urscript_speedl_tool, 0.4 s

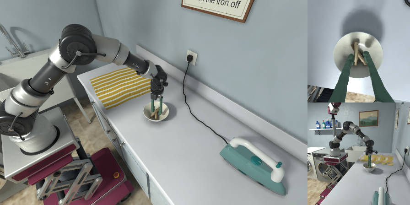R 17 652 568, 0 100 1, 89 1 -45, 32. Camera 707, 0 71 70, 100 0 0

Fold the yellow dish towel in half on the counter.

speedl(in_tool([0.000, -0.001, -0.018, 0.00, 0.00, 0.00]), a=5)
rq_move(171)
